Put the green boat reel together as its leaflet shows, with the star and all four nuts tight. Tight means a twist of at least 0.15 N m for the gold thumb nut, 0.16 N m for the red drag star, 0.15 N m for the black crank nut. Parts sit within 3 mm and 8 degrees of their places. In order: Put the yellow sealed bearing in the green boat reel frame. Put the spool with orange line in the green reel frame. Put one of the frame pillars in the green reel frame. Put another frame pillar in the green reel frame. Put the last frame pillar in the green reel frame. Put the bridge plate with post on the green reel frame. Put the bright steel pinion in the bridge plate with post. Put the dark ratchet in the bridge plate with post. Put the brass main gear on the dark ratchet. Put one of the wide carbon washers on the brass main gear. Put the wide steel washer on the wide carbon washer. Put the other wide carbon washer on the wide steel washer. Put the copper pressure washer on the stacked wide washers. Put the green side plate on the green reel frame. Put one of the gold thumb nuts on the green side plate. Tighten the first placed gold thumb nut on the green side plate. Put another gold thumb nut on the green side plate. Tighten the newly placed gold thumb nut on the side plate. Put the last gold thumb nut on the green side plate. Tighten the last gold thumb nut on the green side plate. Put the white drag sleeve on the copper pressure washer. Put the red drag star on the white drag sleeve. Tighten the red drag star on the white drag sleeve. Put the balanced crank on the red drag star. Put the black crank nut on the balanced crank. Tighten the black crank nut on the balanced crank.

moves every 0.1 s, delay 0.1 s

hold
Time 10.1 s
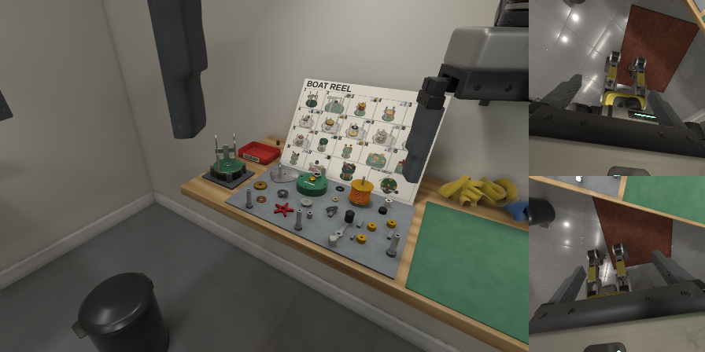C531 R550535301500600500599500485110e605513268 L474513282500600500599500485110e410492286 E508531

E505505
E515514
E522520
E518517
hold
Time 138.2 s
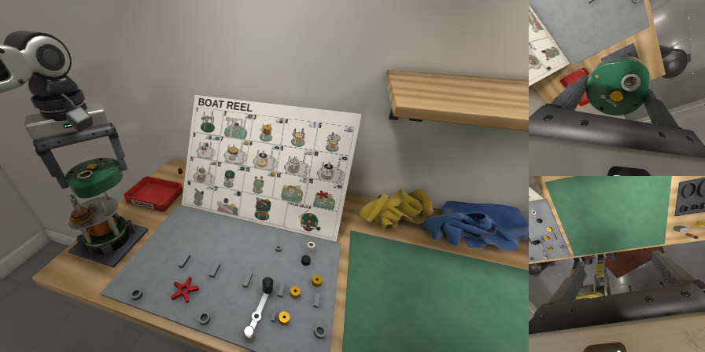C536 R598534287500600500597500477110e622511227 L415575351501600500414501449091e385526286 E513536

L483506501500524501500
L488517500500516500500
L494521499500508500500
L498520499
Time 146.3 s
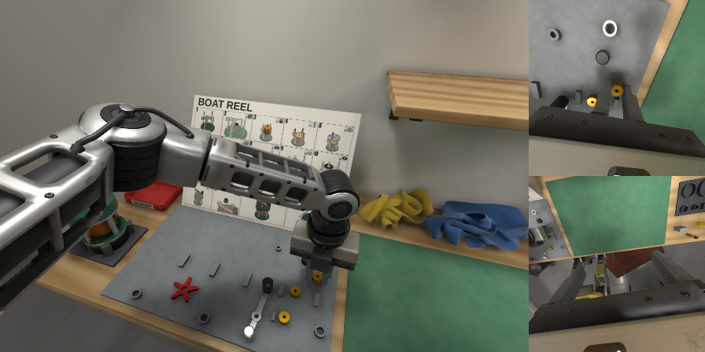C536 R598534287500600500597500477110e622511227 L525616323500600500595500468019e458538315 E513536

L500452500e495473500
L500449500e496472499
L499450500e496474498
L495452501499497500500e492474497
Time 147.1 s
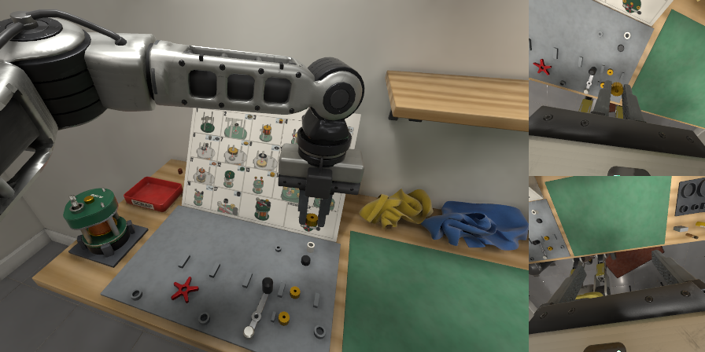C536 R598534287500600500597500477110e622511228 L516578325501600500599499485019e447517314 E513536

L448499513499469501500e454496493
L448500512500469501500e455497490
L448500512500470501500e456498487
L447500512500470500500e457501485
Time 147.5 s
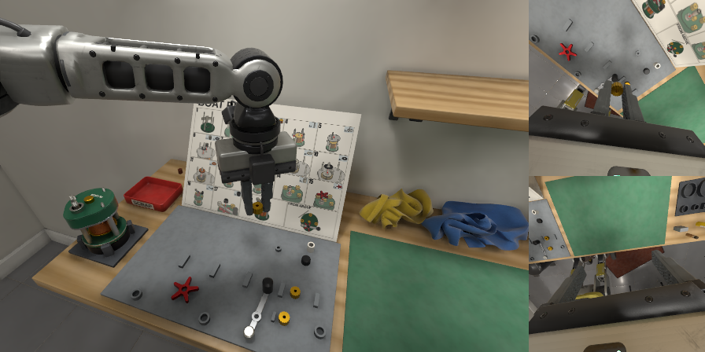C536 R598534287500600500597500477110e622511228 L493578330500600500595499532019e426515311 E513536

L447500513500469500500e459503483
L447500513500469501500e462503481
L448500513500470501500e466504480
L448500512500470500500e468505479
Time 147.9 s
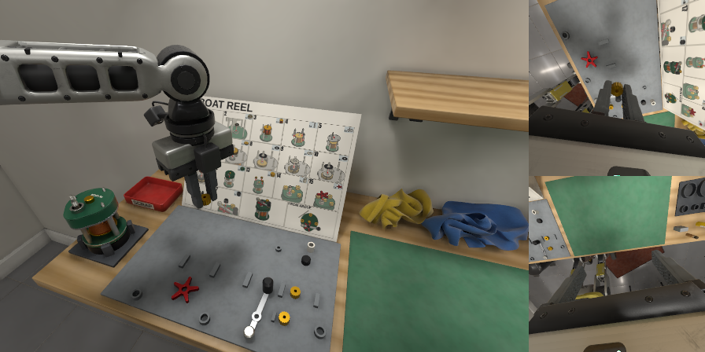C536 R598534287500600500597500477110e622511227 L470577336500600500570500572019e408516303 E513536

L448500512500469500500
L448500513500469500500
L448501513499469501500
L448500513499470501500
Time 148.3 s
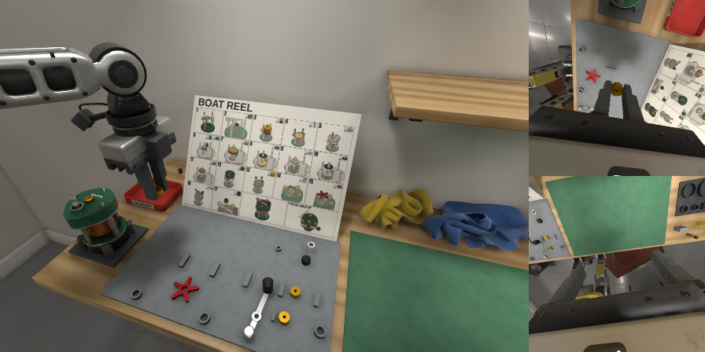C536 R598534287500600500597500477110e622511228 L446578342501600500529500596019e394519294 E513536

L448500513500470501500
L448500513501469500500e486504484
L448500512500469500500
L448500512500470501500
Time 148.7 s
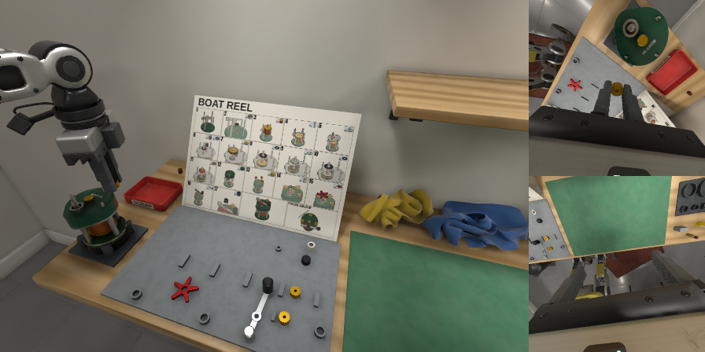C536 R598534287500600500597500477110e622511228 L423578348501600500482500598019e387522286 E513536

L449501512500470501500
L453505512500472501500
L461512510500477501500
L476519506500486501500
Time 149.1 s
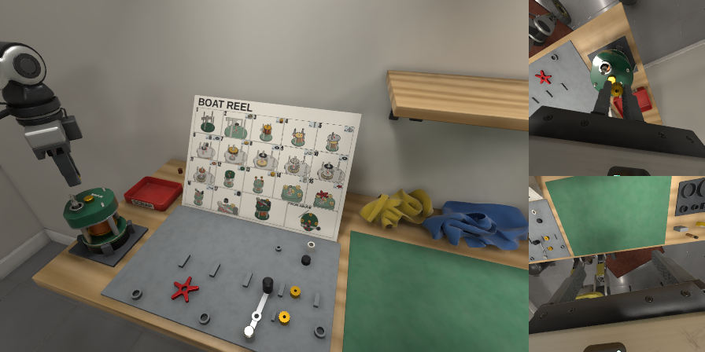C536 R598533287500600500597500477110e622511228 L402579353500600499441501581019e384525283 E513536

L491522503501494500500
L498515501
hold
L501500500500501500500
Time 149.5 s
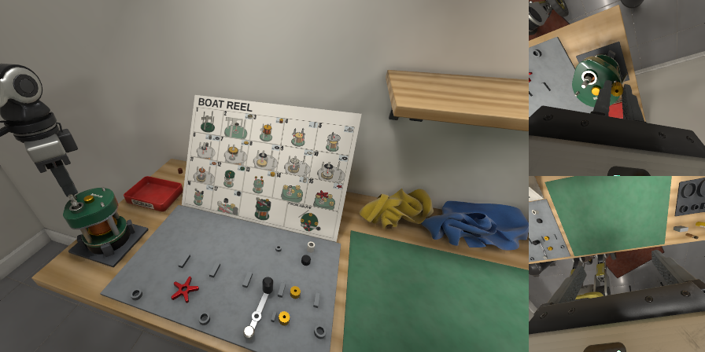C536 R598533287500600500597500477110e622511228 L397586354500600500434500575019e384527283 E513536

hold
hold
L501502499
L502503499
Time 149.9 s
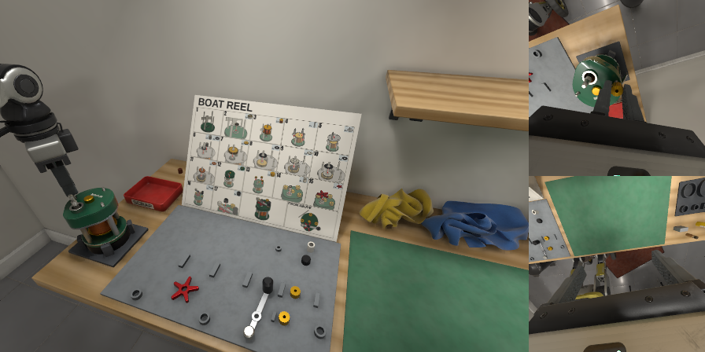C536 R598533287500600500597500477110e622511228 L398586354500600500435500576019e384527283 E513536

hold
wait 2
L499501500
L499501499
L500502499
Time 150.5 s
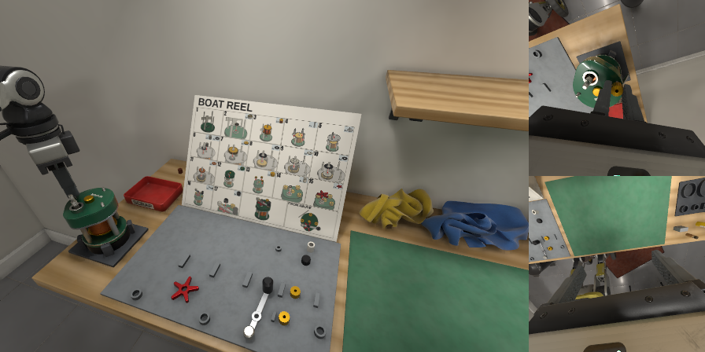C536 R598533287500600500597500477110e622511228 L398587354500600500435500576019e384527283 E513536

L500503500500501500500e501496501
L500504500500508500500
L500503501500517500500
L500505500500525500500
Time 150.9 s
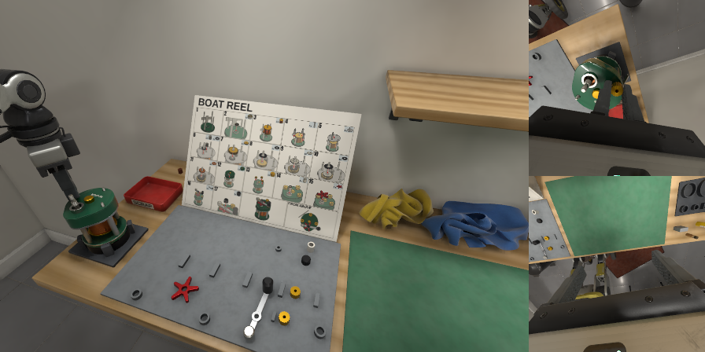C536 R598533287500600500597500477110e622511228 L398588354500600500436500577019e384527283 E513536

L500505500500531500500
L500503500500541500500
L500502500500551500500
L500502500500555500500e500498499
